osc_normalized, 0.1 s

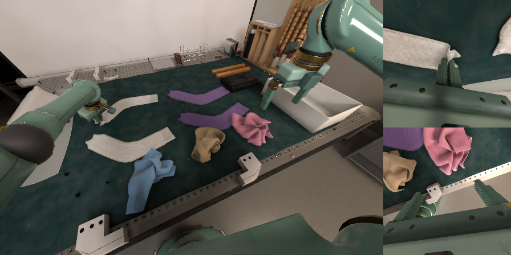R 431 -373 1027, 0 0 -100, 0 -100 0, 110. L 719 340 819, 22 30 -93, -81 59 0, 3. Base. Camera 174 -18 1291, 63 -14 -76, -22 -97 0

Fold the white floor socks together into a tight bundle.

[0.000, 0.000, 0.000, 0.000, 0.000, 0.000, -1.00, -0.002, -0.012, 0.068, 0.000, 0.000, 0.014, 1.00, 0.000, 0.000, 0.000]
